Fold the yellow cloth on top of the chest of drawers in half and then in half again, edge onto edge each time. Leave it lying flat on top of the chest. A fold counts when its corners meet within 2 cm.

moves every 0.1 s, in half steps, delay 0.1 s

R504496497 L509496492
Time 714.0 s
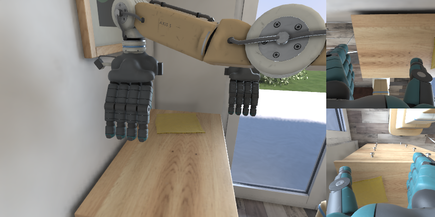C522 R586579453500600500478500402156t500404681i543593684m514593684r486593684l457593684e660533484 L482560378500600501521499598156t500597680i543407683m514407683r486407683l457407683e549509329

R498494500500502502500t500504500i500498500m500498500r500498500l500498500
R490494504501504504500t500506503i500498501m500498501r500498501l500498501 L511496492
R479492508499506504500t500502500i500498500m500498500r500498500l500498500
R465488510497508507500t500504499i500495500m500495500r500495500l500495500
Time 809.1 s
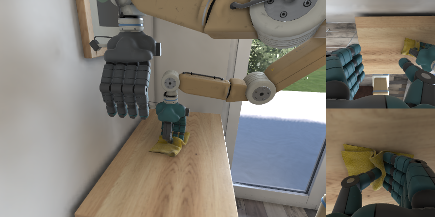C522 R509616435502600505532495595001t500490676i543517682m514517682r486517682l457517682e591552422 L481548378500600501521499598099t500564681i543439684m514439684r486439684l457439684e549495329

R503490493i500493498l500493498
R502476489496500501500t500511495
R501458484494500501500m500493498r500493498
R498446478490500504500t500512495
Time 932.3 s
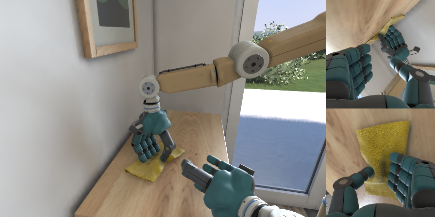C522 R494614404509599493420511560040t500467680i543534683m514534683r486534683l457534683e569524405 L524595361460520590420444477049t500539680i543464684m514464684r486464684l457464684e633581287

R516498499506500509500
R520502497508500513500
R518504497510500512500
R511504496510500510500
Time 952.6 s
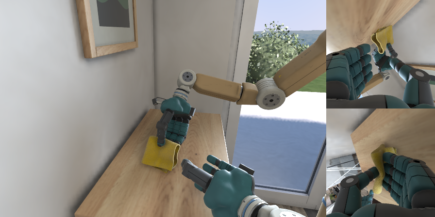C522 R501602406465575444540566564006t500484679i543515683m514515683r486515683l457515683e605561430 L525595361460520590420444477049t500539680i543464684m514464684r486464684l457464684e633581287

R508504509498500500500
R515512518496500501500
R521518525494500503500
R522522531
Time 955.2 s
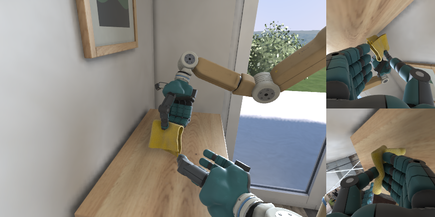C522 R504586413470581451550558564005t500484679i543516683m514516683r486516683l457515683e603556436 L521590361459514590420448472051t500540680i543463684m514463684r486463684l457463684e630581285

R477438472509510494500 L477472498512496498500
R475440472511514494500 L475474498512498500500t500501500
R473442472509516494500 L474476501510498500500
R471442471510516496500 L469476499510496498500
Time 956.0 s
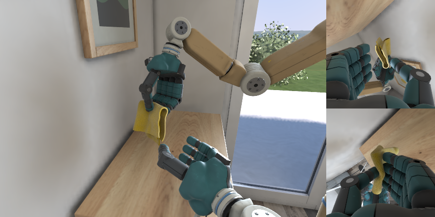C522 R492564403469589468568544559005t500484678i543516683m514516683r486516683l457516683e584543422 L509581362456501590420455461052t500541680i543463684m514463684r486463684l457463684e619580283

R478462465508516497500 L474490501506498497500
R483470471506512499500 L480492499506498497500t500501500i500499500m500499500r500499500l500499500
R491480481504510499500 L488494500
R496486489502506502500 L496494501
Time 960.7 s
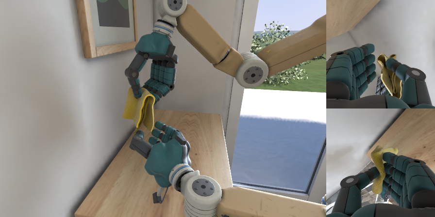C522 R484549393467593481578538550005t500485678i543516683m514516683r486516683l457516683e574533412 L488580381454496588419461456028t500528680i543475683m514475683r486475683l457475683e598574296

hold
L504496497
hold
hold
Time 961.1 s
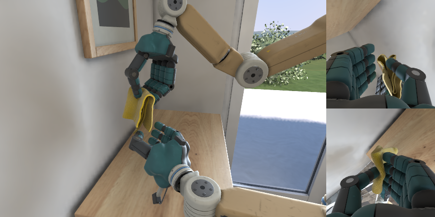C522 R484549393467593481578538550005t500485678i543516683m514516683r486516683l457516683e574533412 L488580381453496588419461456028t500528680i543475683m514475683r486475683l457475683e598574295

hold
hold
hold
hold
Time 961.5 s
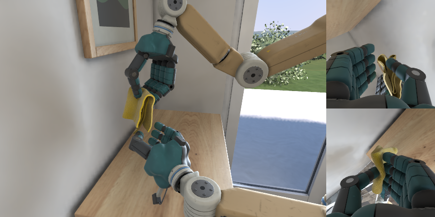C522 R484549393467593481578538550005t500485678i543516683m514516683r486516683l457516683e574533412 L488580381453497588419461456028t500528680i543475683m514475683r486475683l457475683e598574295

hold
hold
hold
hold
L502490500
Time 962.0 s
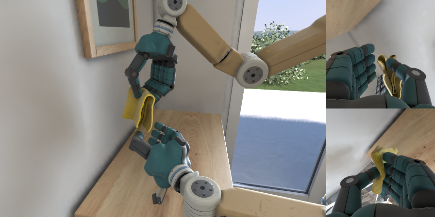C522 R484549393467593481578538550005t500485678i543516683m514516683r486516683l457516683e574533412 L488580381453496588419461456028t500528680i543475683m514475683r486475683l457475683e598574295

L502486500
L504480499t500498500i500501500m500501500r500501500l500501500
L506476499i500502500m500502500r500502500l500502500
L509472503i500501500m500501500r500501500l500501500
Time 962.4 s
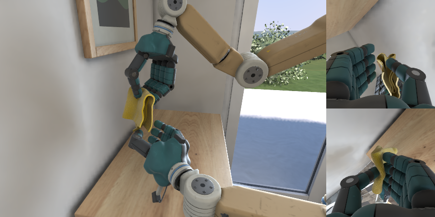C522 R484549393467593481578538550005t500485678i543516683m514516683r486516683l457516683e574533412 L488578381453497588419461456027t500528680i543475683m514475683r486475683l457475683e598574295

L511472504t500496499i500502500m500502500r500502500l500502500
L513474506t500501500i500500501m500500501r500500501l500500501
L513478504t500498500i500501500m500501500r500501500l500501500
L511486504t500499501i500502500m500502500r500502500l500502500
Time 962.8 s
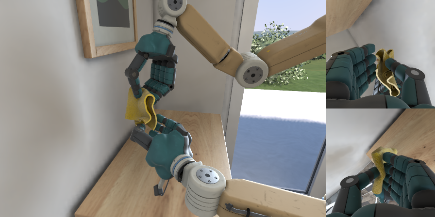C522 R484549393467593481578538550005t500485678i543516683m514516683r486516683l457516683e574533412 L489573381453497588419461456023t500526680i543476684m514476684r486476684l457476684e600575297

L511494504t500500501i500502499m500502499r500502499l500502499
Lt500497499i500503499m500503499r500503499l500503499
Lt500493498i500504499m500504499r500504499l500504499
L504496499t500492497i500504499m500504499r500504499l500504499
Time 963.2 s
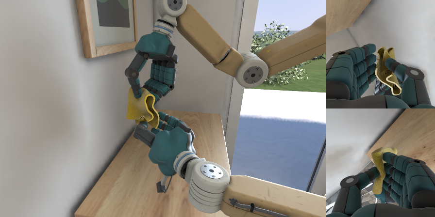C522 R484549393467593481578538550005t500485678i543516683m514516683r486516683l457516683e574533412 L491572382453497588419461456021t500525680i543478683m514478683r486478683l457478683e601575298

hold
Lt500495499i500503500m500503500r500503500l500503500
hold
hold
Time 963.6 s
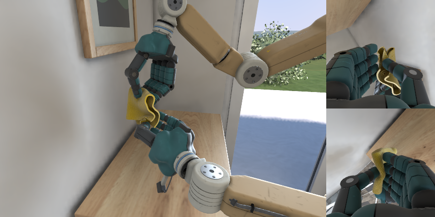C522 R484549393467593481578538550005t500485678i543516683m514516683r486516683l457516683e574533412 L491572382453496588419461456009t500517678i543483683m514483683r486483683l457483683e601575298

Lt500497500i500502500m500502500r500502500l500502500
hold
Lt500501500i500499500m500499500r500499500l500499500
Lt500507502i500495501m500495501r500495501l500495501
Lt500511502i500493501m500493501r500493501l500493501
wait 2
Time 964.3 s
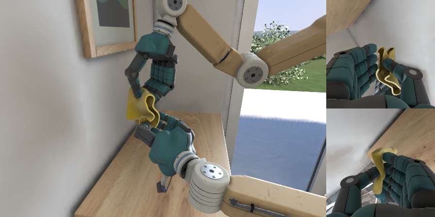C522 R484549393467593481578538550005t500485678i543516683m514516683r486516683l457516683e574533412 L491572382453496588419461456016t500521679i543479683m514479683r486479683l457479683e601575298

hold
Lt500502501i500499500m500499500r500499500l500499500
L502496498
L495494495
L488490492
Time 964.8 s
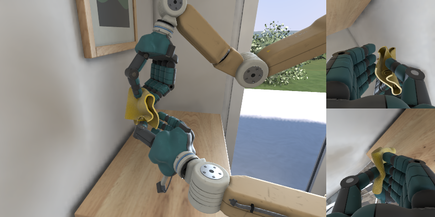C522 R484549393467593481578538550005t500485678i543516683m514516683r486516683l457516683e574533412 L491572382453496588419461456024t500526680i543477684m514477684r486477684l457477684e601575297

L488488492
L492490491
hold
L502494498
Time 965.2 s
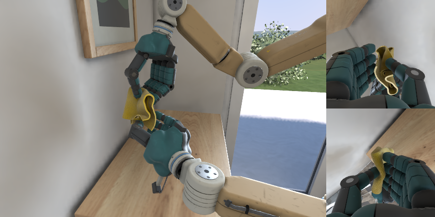C522 R484549393467593481578538550005t500485678i543516683m514516683r486516683l457516683e574533412 L488571381454497589419461456024t500527680i543477684m514477684r486477684l457477684e598574296

hold
hold
L502496498t500497500i500503500m500503500r500503500l500503500
L497494496i500501500m500501500r500501500l500501500
L497492496t500494498i500503499m500503499r500503499l500503499
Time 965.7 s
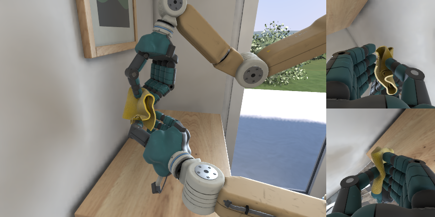C522 R484549393467593481578538550005t500485678i543516683m514516683r486516683l457516683e574533412 L487571380454496588419461456022t500526680i543478684m514478684r486478684l457478684e598574295

L497492496t500491497i500504499m500504499r500504499l500504499
L497494494t500491497
L497494494i500503499m500503499r500503499l500503499
Li500503500m500503500r500503500l500503500
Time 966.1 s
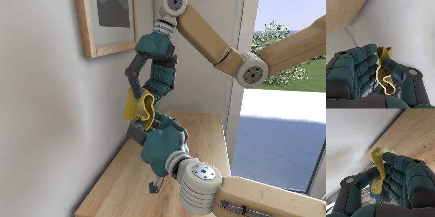C522 R484549393467593481578538550005t500485678i543516683m514516683r486516683l457516683e574533412 L486570380454496589419461456011t500518678i543481683m514481683r486481683l457481683e597574295

hold
Lt500497500i500502500m500502500r500502500l500502500
Li500502500m500502500r500502500l500502500
Lt500497500
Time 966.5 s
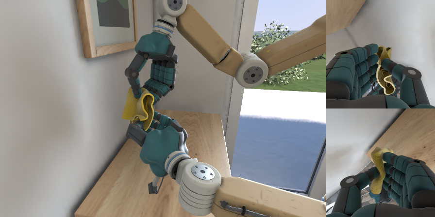C522 R484549393467593481578538550005t500485678i543516683m514516683r486516683l457516683e574533412 L486570379454496588419461456005t500515678i543484683m514484683r486484683l457484683e596574294

Li500502500m500502500r500502500l500502500
Lt500497500i500502500m500502500r500502500l500502500
hold
Li500502500m500502500r500502500l500502500
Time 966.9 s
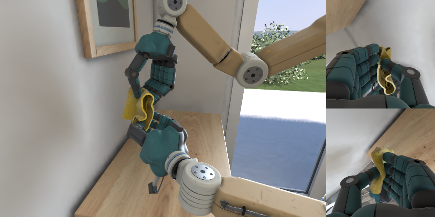C522 R484549393467593481578538550005t500485678i543516683m514516683r486516683l457516683e574533412 L486570379454496588419461456001t500513678i543486683m514486683r486486683l457486683e596574294

Lt500497499i500502499m500502499r500502499l500502499
Rt500503499 Li500502499m500502499r500502499l500502499
R504494499t500499500i500501500m500501500r500501500l500501500 L506496497
R504490499t500492502i500506501m500506501r500506501l500506501 L507496495i500502500m500502500r500502500l500502500
R504488501t500488502i500509501m500509501r500509501l500509501 L507498493
R505488505i500505500m500506500r500506500l500505500 L507498495
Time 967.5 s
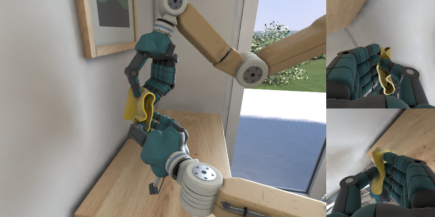C522 R484548393467593481578538550012t500481679i543519683m514519683r486519683l457519683e574533412 L486570379454497588419461456000t500512678i543488682m514488682r486488682l457488682e597574294

R506488509t500488501i500508500m500508500r500508500l500508500
R509484515500496500500t500495501i500503500m500503500r500503500l500503500 L504494497
R510482523498486502500t500492500i500507500m500507500r500507500l500507500 L503490493498502502500
R517478538497470509500 L504486489495508505500
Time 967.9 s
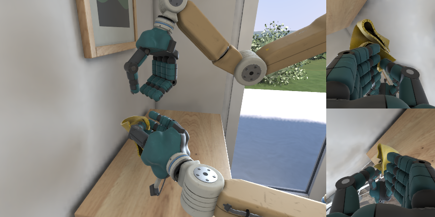C522 R485546396468592480577538552029t500471681i543526684m514526684r486526684l457526684e574532414 L487570378454497589419461456000t500512678i543488683m514488683r486488683l457488683e597574294

R526474556495454515500 L505480485492514510500
R538480568492442522500t500497500i500502500m500502500r500502500l500502500 L505474483486518513500
R550496568491438528500t500498500 L505468483480522516500t500497499
R560512563491440532500i500501500m500501500r500501500l500501500 L501460484477526518500
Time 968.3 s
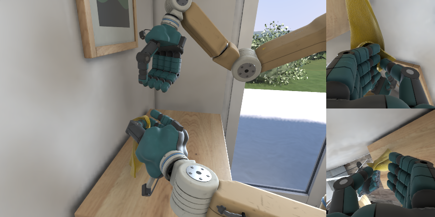C522 R491542408466587465548549573039t500466680i543531684m514531684r486531684l457531684e579532430 L487566375464501593419451469000t500512678i543488683m514488683r486488683l457488683e592573289

R566522553492440536500 L499456482475526521500
R570532539493444540500t500499500i500501500m500501500r500501500l500501500 L500454488475526519500
R573542524491448544500 L505452493475528519500
R572552506492450548500 L506452497473528519500
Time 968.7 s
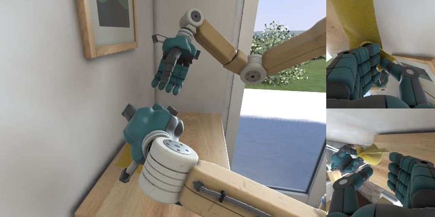C522 R504548418462575445498559581041t500465680i543532684m514532684r486532684l457532684e597540449 L487558372481515597423436495000t500511677i543488683m514488683r486488683l457488683e580566282

R568560484490454550500 L508456499471526517500
R566566472491460552500t500499500 L506458497469524518500
R563564477495468552500 L501460492469522518500
R560566483499474551500 L498462490466520516500
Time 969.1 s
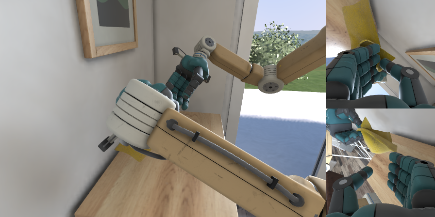C522 R519561415458556429451552570042t500465680i543532684m514532684r486532684l457532684e621553456 L489550372496535593435428524000t500511677i543488683m514488683r486488683l457488683e567556282

R555570490501480551500 L498464488464516514500m500502499r500502499
R550568485502484548500t500499500i500501500m500501500r500501500l500501500 L498464488462514515500i500502499
R544562472502488546500 L500466490462514515500
R535548466503492538500 L501466496464512512500
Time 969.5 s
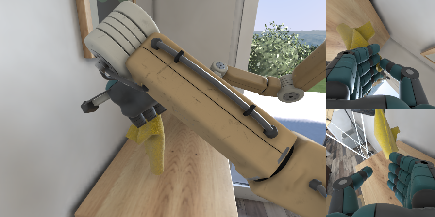C522 R530576412450540423426528562042t500464680i543533684m514533684r486533684l457533684e642562453 L488543370501559581447432551000t500511677i543488683m514488683r486488683l457488683e556545286

R522532474502496526500 L504468497464510512500
R511514484503498516500 L504470499467508510500
L507476503473506507500
R504498497 L506482501481504505500
